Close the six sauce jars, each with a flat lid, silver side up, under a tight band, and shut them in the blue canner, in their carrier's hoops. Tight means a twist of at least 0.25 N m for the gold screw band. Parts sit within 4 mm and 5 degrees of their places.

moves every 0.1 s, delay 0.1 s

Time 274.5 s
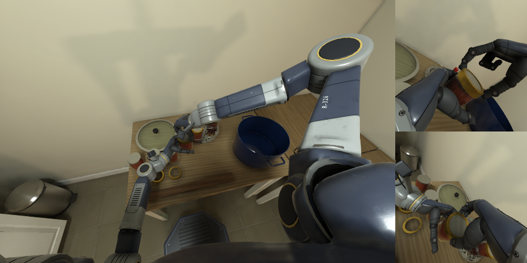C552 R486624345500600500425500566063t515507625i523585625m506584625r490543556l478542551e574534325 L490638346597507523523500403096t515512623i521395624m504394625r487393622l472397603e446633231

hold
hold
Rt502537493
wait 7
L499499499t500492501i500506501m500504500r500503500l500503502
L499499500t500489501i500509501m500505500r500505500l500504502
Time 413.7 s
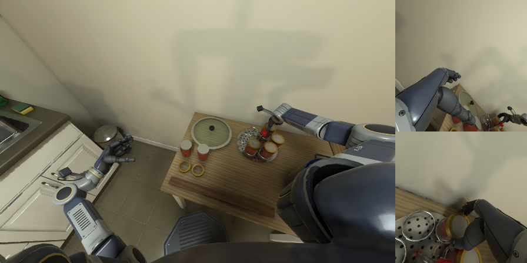C552 R614658386505600496558501581063t515507624i524585625m506585625r490543556l478542551e612570297 L429621327592507539539500408096t515512623i521394624m504394625r488393621l473397603e449633232

hold
hold
R499498498t501518499i499491500m500491499
Rt499500500i500499500m500499500
Rt500499500i500502500m500501500
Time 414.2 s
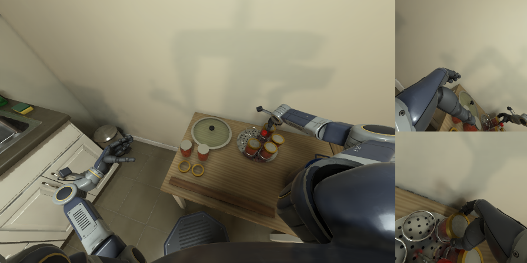C552 R613659386505600496558501581064t515507624i524585625m506586625r490543556l478542551e611571297 L429621327592507539539500408096t515512623i521394624m504394625r488393621l473397603e449633232

Rt500498500i500503500m500503500
Rt500498500i500504500m500504500
R500499499t500493500i500507500m500508500r500499502l500499501
Rt500490500i500510500m500510500r500497503l501498505
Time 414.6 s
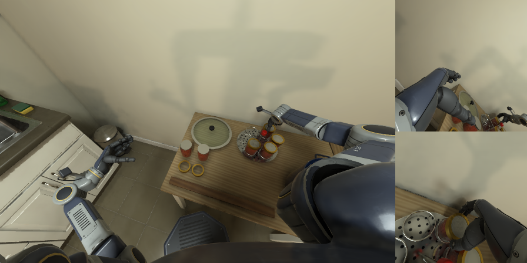C552 R613658386505600496558501581070t515503624i524588626m506589626r490543556l478542551e612571298 L429621327592507539539500408096t515512623i521394624m504394625r488393621l473397603e450633232

Rt500493500m500507500r500498506l500499504
Rt500498500r500499504l501498504
Rl500499504
Rr500500502l501499504
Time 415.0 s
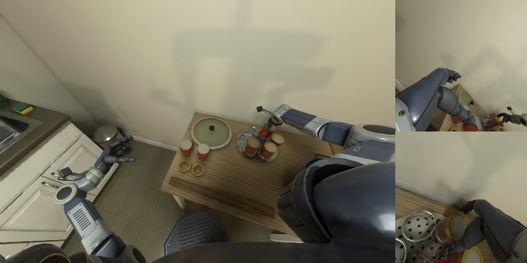C552 R614658386505600496558501581089t514494624i524598626m506598626r490540561l478540555e611571298 L429621327592507539539500408096t515512623i521394624m504394625r488393621l473397603e450633232

Rr500500502l500501503
R499495499r500500502l500500502
R500489499r500500502l500500501
R499480498r500500502
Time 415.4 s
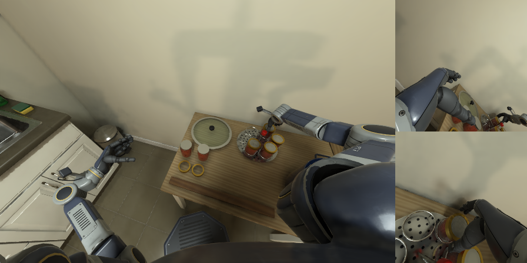C552 R614658386505600496558501581088t514495624i524598626m506598626r490540563l478539559e612570297 L429621327592507539539500408096t515512623i521394624m504394625r488393621l473397603e450633232

R495470496r500500502e505481497
R484465492500501500500e505476496
R467467486500502500500e503478498
R453476481500502501500e500485501
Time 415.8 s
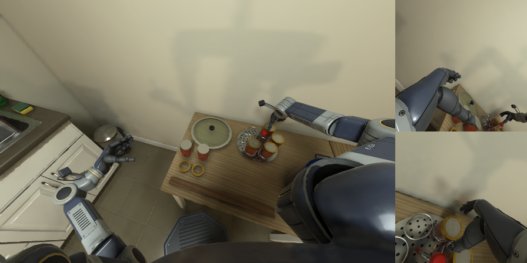C552 R611646385505600496559501581088t514495624i524598626m506598626r490540566l478539560e614563295 L429621327592507539539500408096t515512623i521394624m504394625r488393621l473397603e449633232

R446489476500503501500t501501500e498494504
R442498475e494502510
R440503475500502501500e490507516
R440504475500503501500e486509521
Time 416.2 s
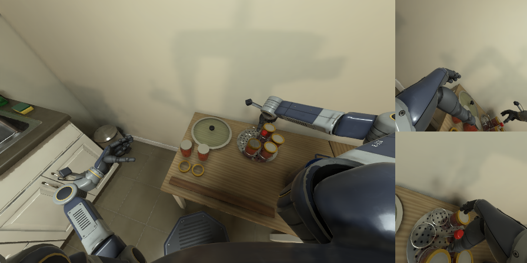C552 R585641374504600497562500579087t515496625i524598626m506598626r490540566l478539560e612560299 L429621327592507539539500408096t515512623i521394624m504394625r488393621l473397603e450633232

R441506474500503500500e483512524
R441506474500502500500e478515527
R440505474500502501500e473516529
R439505474500502501500e467517531
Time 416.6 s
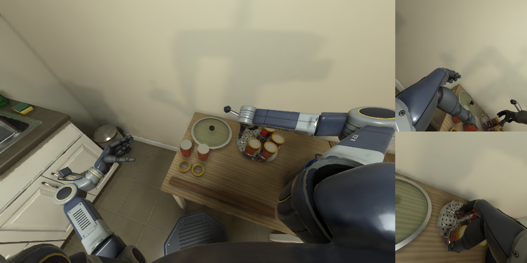C552 R562643365503600497565500576087t515496624i524598626m506598626r490540566l478539560e606564307 L429621327592507539539500408096t515512623i521394624m504394625r488393621l473397603e450633232

R440505475500502501500e461519531
R441505476500502501500e456521529
R442505475500502500500e452522526
R443505475501503500500e449522522
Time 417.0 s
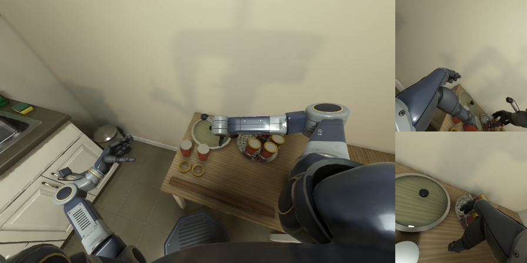C552 R536645354502600498567500574087t515496624i524598626m506598626r490540566l478539560e590572320 L429621327592507539539500408096t515512623i521394624m504394625r488393621l473397603e450633232

R443506476501503501500e446520518
R443506476500502501500e443518513
R443506473500502501500e441518507
R444509472501502501500e441519501
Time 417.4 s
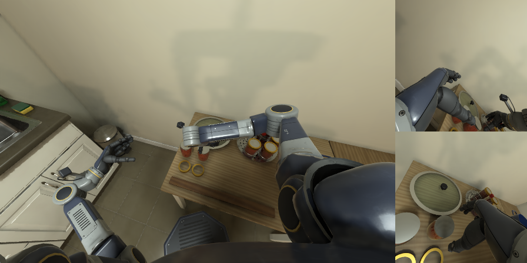C552 R510648344501600499570500571087t515496624i524598626m506598626r490540566l478539560e566581328 L429621327592507539539500408096t515512623i521394624m504394625r488393621l473397603e450633232

R446515475501502501500e442517496
R455523481500502501500e450515492
R467531486e463515489
R480533491500501501500
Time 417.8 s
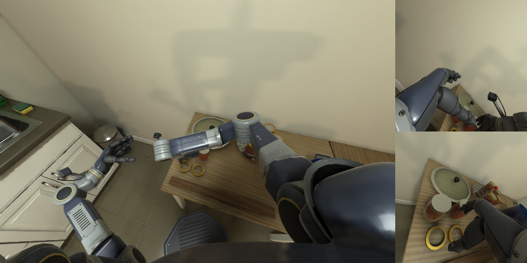C552 R487655334501600500573500569087t515496624i524598626m506598626r490540566l478539560e541589327 L429621327592507539539500408096t515512623i521394624m504394625r488393621l473397603e450633232

R492530496501501501500
R499523498
R502515499
R502508500
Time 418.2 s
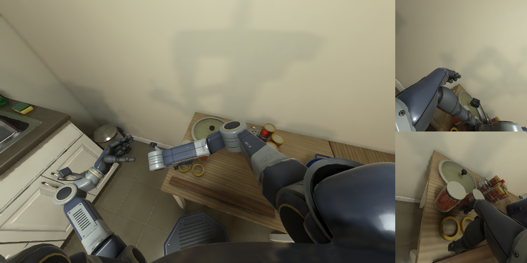C552 R481668331500600500574500568087t515496624i524598626m506598626r490540566l478539560e534595322 L429621327592507539539500408096t515512623i521394624m504394625r488393621l473397603e450633232

R501503500
R501501500
hold
hold
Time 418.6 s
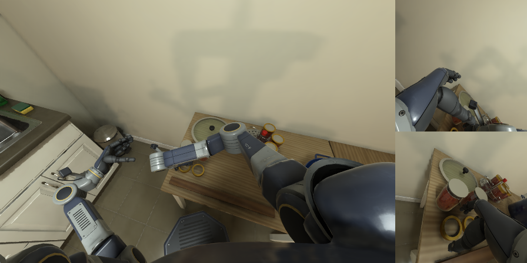C552 R482670332500600500574500568087t515496624i524598626m506598626r490540566l478539560e534596322 L429621327592507539539500408096t515512623i521394624m504394625r488393621l473397603e450633232

hold
hold
hold
R502500500
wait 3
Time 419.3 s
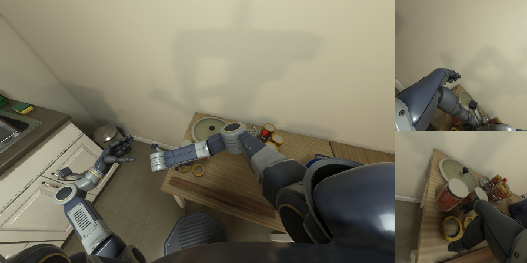C552 R482671332500600500574500568087t515496624i524598626m506598626r490540566l478539560e535596322 L429621327592507539539500408096t515512623i521394624m504394625r488393621l473397603e450633232

R501505499
R502511500e497502498
R502516500e496503497
R501518499
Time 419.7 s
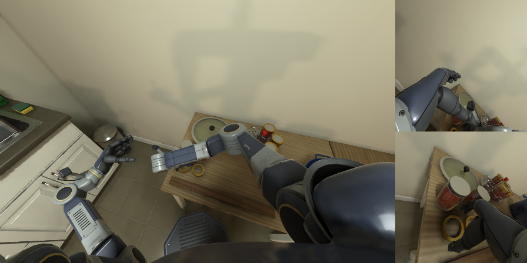C552 R482674332500600500574500568087t515496624i524598626m506598626r490540566l478539560e534597321 L429621327592507539539500408096t515512623i521394624m504394625r488393621l473397603e450633232

R500516499
R500512500
R501508499
R501504499
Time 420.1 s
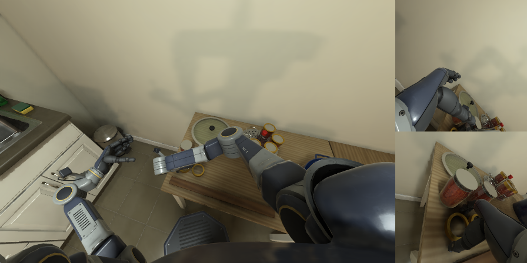C552 R482681332500600500574500568087t515496624i524598626m506598626r490540566l478539560e533599319 L429622327592507539539500408096t515512623i521394624m504394625r488393621l473397603e450633232

hold
hold
R501500499
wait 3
Rt500508500i500492500m500492500
Rt500512500i500489500m500489500
Rt500511500i500489500m500488500
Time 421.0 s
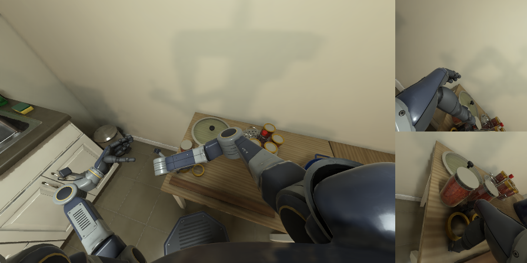C552 R482682332500600500574500568083t515498625i524596626m506597626r490540566l478539560e533600319 L429622327592507539539500408096t515512623i521394624m504394625r488393621l473397603e450633232

Rt500510500i500489500m500488500
Rt499500500i499500500m500500499
Rt500513500i499496500m500496499r500500499l501500499
Rt502528497i499490500m500490498r500500497l501500497
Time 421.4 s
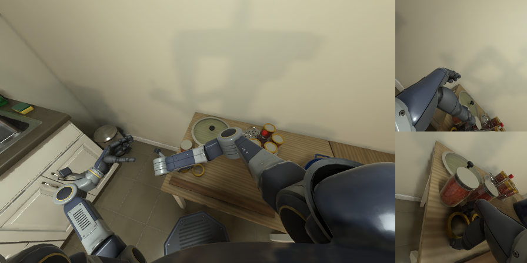C552 R482682332500600500574500568067t515505625i524587626m506587625r490540566l478539560e533600319 L429622327592507539539500408096t515512623i521394624m504394625r488393621l473397603e450633232

Rt503536494i499483499m500484498
Rr500500497l501500497
Rt503535493i498480498m499481497r500500497l501500497
hold
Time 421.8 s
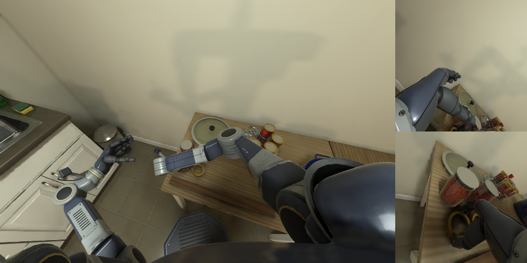C552 R482682332500600500574500568063t515509625i524588626m506587625r490540563l479539557e533600319 L429622327592507539539500408096t515512623i521394624m504394625r488393621l473397603e450633232

Rr500500497l500500498
Rt502535493m500482497l500500498e501504498
Rr499501497e506514492
Re509521486
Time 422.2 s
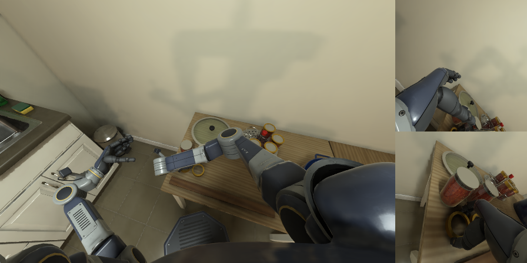C552 R482682332500600500574500568063t516508625i523587625m505586625r491540559l479539554e533601319 L429622327592507539539500408096t515512623i521394624m504394625r488393621l473397603e450633232

Rl500501499e508522484
Re507521483
Rr500501499l500501499e505520481
Re504519480
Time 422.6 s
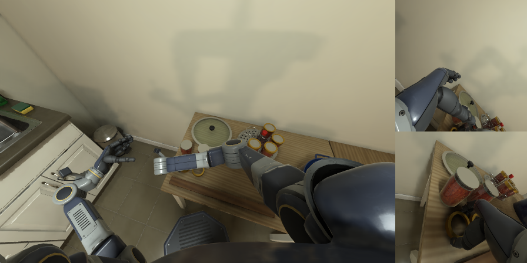C552 R482681332500600500574500568063t515508625i523587625m506586625r490541557l479540552e537610312 L429621327592507539539500408096t515512623i521394624m504394625r488393621l473397603e450633232

Re502518480
Rr500501499l500501499e501516480
Re500515480
Re499514480
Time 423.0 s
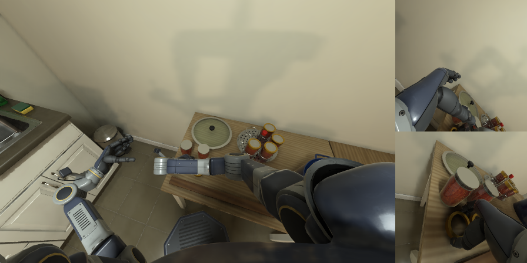C552 R482682332500600500574500568063t515508625i523587625m506586625r490542557l478541551e538618303 L429621327592507539539500408096t515512623i521394624m504394625r488393621l473397603e450633232

R500499499e498512480
Re497511480
Re496510481
Re496508482
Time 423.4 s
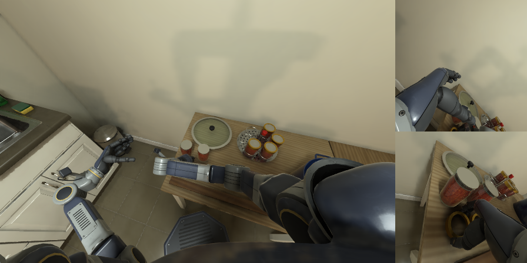C552 R482681332500600500574500568063t515508625i523587625m506586625r490542556l478541551e537623294 L429621327592507539539500408096t515512623i521394624m504394625r488393621l473397603e450633232

Re495507482
Re495507482
Re494506483
Rt501535493r500501500l500501500e494504484
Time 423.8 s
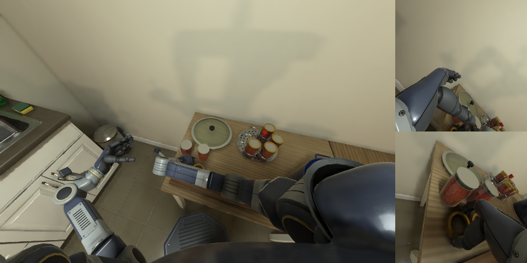C552 R482681332500600500574500568063t515508625i523587625m506586625r490542556l478541551e535627286 L429621327592507539539500408096t515512623i521394624m504394625r488393621l473397603e450633233

R501497499e495503488
R501492499e497502494
R501483499
R501471499
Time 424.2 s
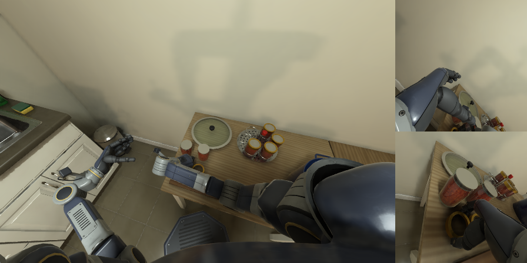C552 R482680332500600500574500568063t515508625i523587625m506586625r490543556l478542551e534628281 L429621327592507539539500408096t515512623i521394624m504394625r488393621l473397603e450633233

R501460501
R500449505
R501449508500492500500
R502465509500473500500
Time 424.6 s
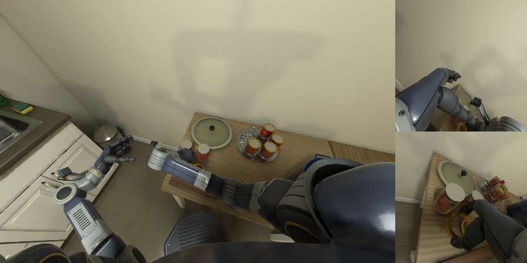C552 R482663333500600500573500568063t514508625i523587625m506586625r490543556l478542551e532627283 L429621327592507539539500408096t515512623i521394624m504394625r488393621l473397603e450633233

R502481509500456499500
R502488508500448499500
R503490507500447500500
R502493508500448501500
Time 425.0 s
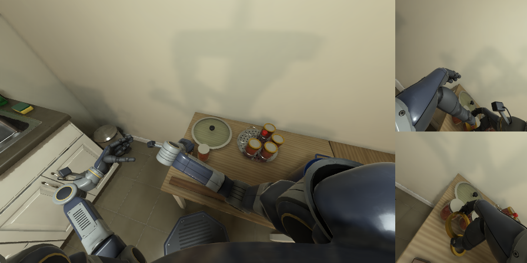C552 R483652337501600499524500597063t514508625i523587625m506586625r490543556l478542551e542630279 L429621327592507539539500408096t515512623i521394624m504394625r488393621l473397603e450633233

R501494509501449501500
R501495510501449501500
R501496510500449501500
R501497511500448501500e507494525
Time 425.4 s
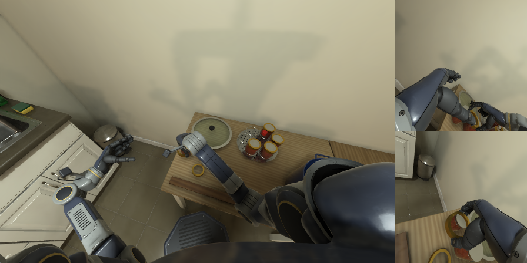C552 R483649342501600500449501586063t514508625i523587625m506586625r490543556l478542551e549632273 L429621327592507539539500408096t515512623i521394624m504394625r488393621l473397603e450633233

R502498511500447501500e508489538
R502498512500446501500
R501498512499446501500
R501498511499448501500
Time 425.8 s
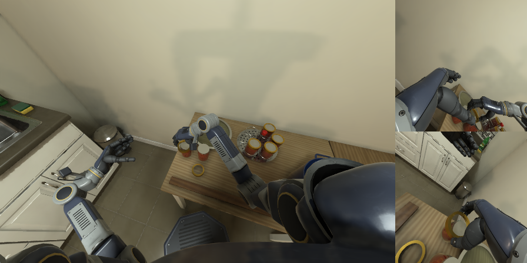C552 R483648347501600501403501522063t514508625i523587625m506586625r490543556l478542551e552627288 L429621327592507539539500408096t515512623i521394624m504394625r488393621l473397603e450633233

R501499510499450501500
R501499508499455500500
R501500507500462500500
R501502508500471501500
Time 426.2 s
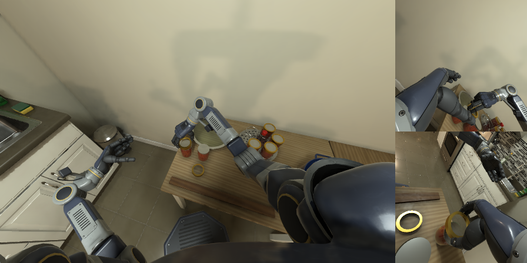C552 R484648351501600500414500450063t514508625i524587625m506586625r490543556l478542551e549614309 L429621327592507539539500408096t515512623i521394624m504394625r488393621l473397603e450633232

R501505508500480501500
R501506505500490500500
R501507501
R501505499
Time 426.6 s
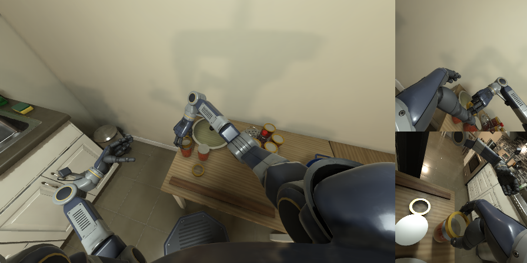C552 R484650355500600500434500425063t514508625i524587625m506586625r490543556l478542551e543605317 L429621327592507539539500408096t515512623i521394624m504394625r488393621l473397603e450633232

R501503499501500500500
hold
hold
hold
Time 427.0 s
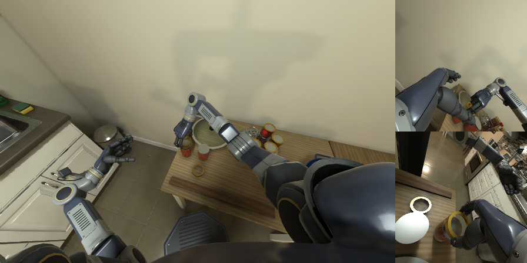C552 R484651355500600500434500425063t514508625i524587625m506586625r490543556l478542551e543606317 L429621327592507539539500408096t515512623i521394624m504394625r488393621l473397603e450633232

R502499499500507500500
R503500499500515500500
R503501500500524500500
R502502501500532500500
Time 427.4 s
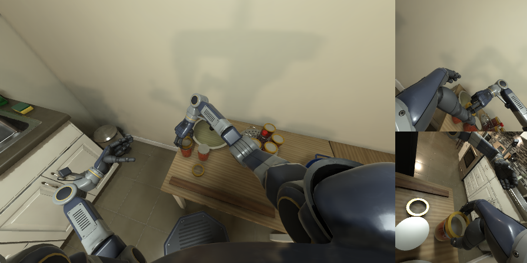C552 R485652355500600500423500436063t514508625i524587625m506586625r490543556l478542551e545608314 L429621327592507539539500408096t515512623i521394624m504394625r488393621l473397603e450633232

R502503500500533500500t503535493
R501503500500530500500
R501503500501526500500
R500503499501521500500
